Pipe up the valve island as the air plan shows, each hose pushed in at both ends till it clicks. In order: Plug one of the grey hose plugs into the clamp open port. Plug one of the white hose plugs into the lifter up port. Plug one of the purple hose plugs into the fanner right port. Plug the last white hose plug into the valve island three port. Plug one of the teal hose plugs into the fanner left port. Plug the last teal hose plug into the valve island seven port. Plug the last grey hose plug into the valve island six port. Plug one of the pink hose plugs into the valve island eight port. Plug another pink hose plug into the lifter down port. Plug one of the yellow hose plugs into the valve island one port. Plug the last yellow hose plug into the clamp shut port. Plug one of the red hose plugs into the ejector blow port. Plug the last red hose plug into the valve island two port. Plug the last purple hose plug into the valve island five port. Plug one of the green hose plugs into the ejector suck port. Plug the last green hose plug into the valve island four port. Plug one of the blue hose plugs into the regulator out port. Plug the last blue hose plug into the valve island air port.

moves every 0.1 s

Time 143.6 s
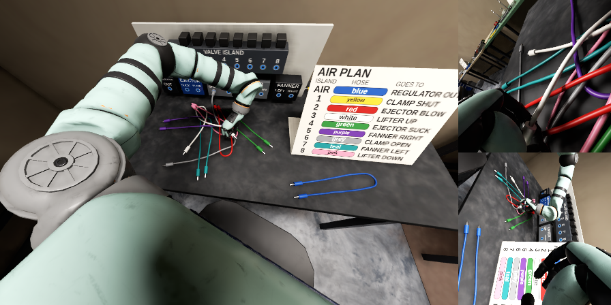C561 R601561269522594526428498569013t514522590i514558591m505536562e594488179 L497629342509599488575501566000t515465590i516459591m505462552e455548341 E530556

hold
hold
hold
Lm500502502
Lm500502505
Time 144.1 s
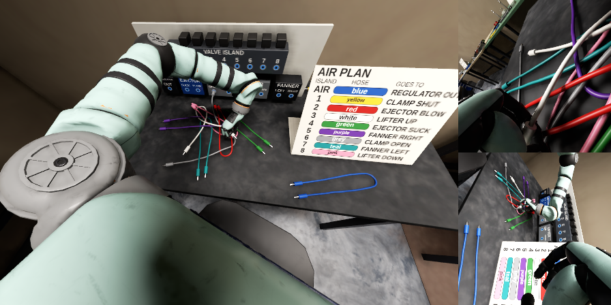C561 R601561269522594526428498569013t514522590i514558591m505536562e594488179 L497629342509599488575501566000t515465590i516459591m505463553e455548341 E530556

Lm500500506
Lm500499508
Lm500499508
Lm500500506
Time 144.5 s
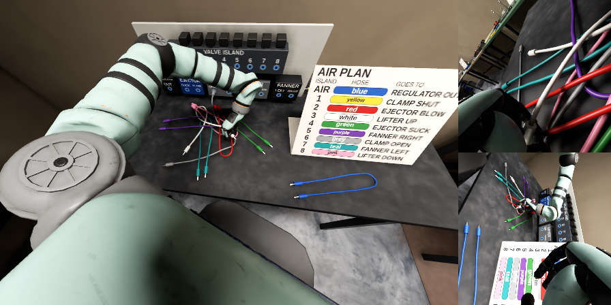C561 R601561269522594526428498569013t514522590i514558591m505536562e594488179 L497629342509599488575501566000t515465590i516459592m505463557e455548341 E530556

Lm500501505
Lm500503503
Lm500504502
Lm500504501
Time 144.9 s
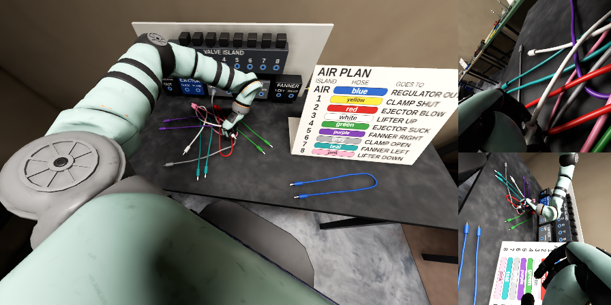C561 R601561269522594526428498569013t514522590i514558591m505536562e594488179 L497629342509599488575501566000t515465591i516459592m505466556e455548341 E530556

Lm500504502
Lm500503503
Lm500501506
Lm500499508
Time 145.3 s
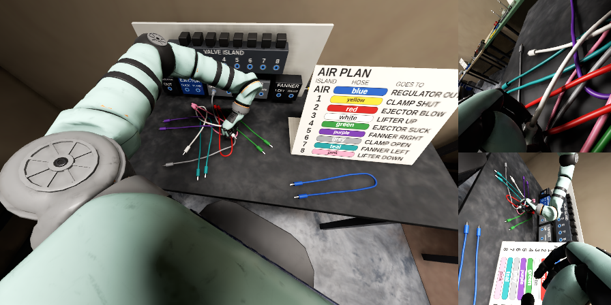C561 R601561269522594526428498569013t514522590i514558591m505536562e594488179 L497629342509599488575501566000t515465591i516459592m505468556e455548341 E530556

L500496500500497499500m500497508
L502494500499493498500
L503491500497490496500m500496507
L504489500496488496500m500496506
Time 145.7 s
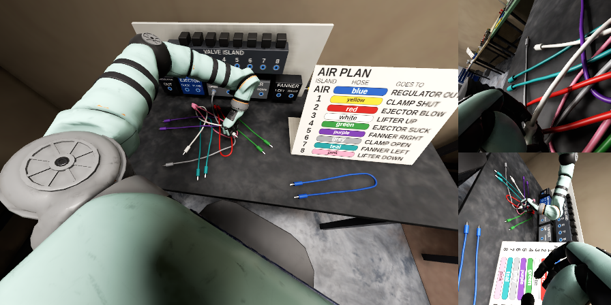C561 R601561269522594526428498569013t514522590i514558591m505536562e594488179 L498626343514598486567500575000t515465591i516459592m506466558e452548341 E530556

L504490501497487496500
L505492501497486495500m500499507
L498500499501504501500m500501506
Lm500502504
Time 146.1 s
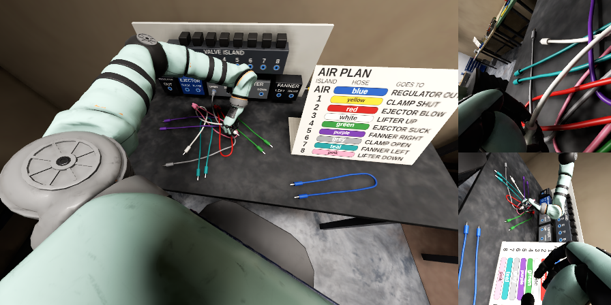C561 R601561269523594526428498569013t514522590i514558591m505536562e594488179 L499625343517598486563500578000t515465591i516459592m506465558e450548340 E530556

L499500498m500503502
Lm500504502
Lm500504501
Lm500503503
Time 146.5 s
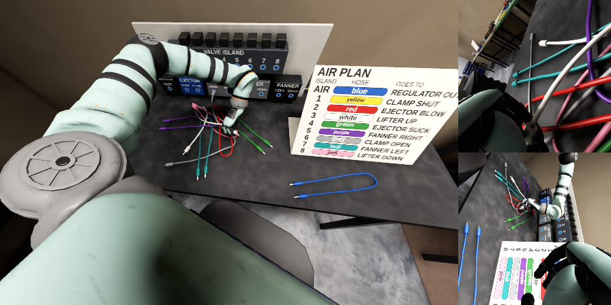C561 R601561269522594526428498569013t514522590i514558591m505536562e594488179 L499626343516598486564500577000t515465591i516459592m506468556e451548341 E530556

Lm499501504
Lm499498506
L500498500500498500500m500496506
L502497501499495499500
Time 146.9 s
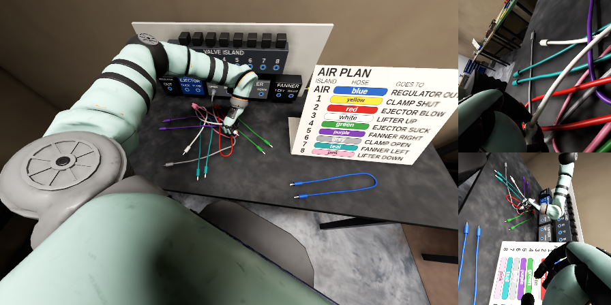C561 R601561269522594526428498569013t514522590i514558591m505536562e594488179 L499625343517598486562501579000t515465591i516459592m505466557e451548341 E530556

L503497502499491497500m501496506
L504496503500488497500
L504496504499487497500m500502501
L505496504499487496500m499504501
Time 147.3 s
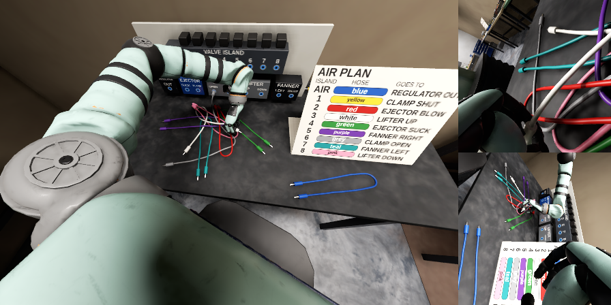C561 R601561269523594526428498569013t514522590i514558591m505536562e594488179 L502624345523597489547499589000t515465591i516459592m506465557e448549340 E530556

L498499497501504501500m499505500
Lm499504501
Lm500502504
Lm501499506
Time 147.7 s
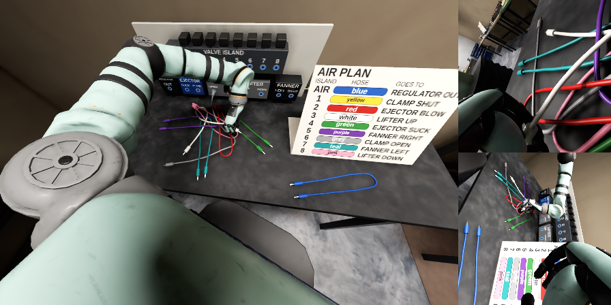C561 R601561269522594526428498569013t514522590i514558591m505536562e594488179 L501625344521597488552499586000t515465591i516459592m505469556e448549340 E530556

Lm501497507
Lt501490494i502509493m501498503
Lt500498499i500502499m499501500
Lt500501500i500499500m499501500
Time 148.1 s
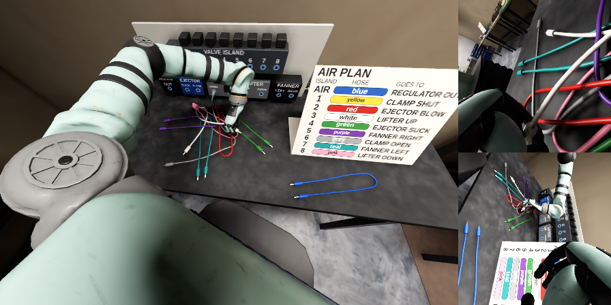C561 R601561269523594526428498569013t514522590i514558591m505536562e594488179 L501625344521597488552499586000t515466591i516459593m505468556e448549340 E530556

Lt500502500m499501500
Lt500502500i500498500m500501500
Lt500502499i500498500
Lt500504499i499493500m500500502
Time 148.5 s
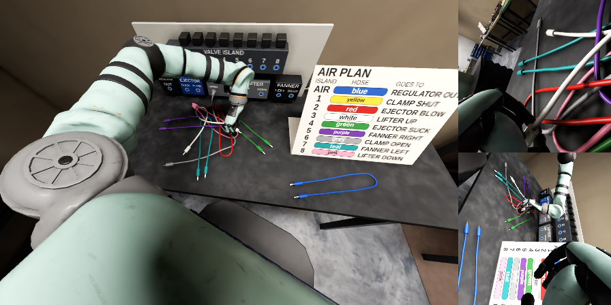C561 R601561269522594526428498569013t514522590i514558591m505536562e594488179 L501625344521597488552499586000t515470592i516456593m505469556e448549340 E530556

Lt500504499m500497505
Lt499503498i499496499
Li500500499m500495505
Lt500499500
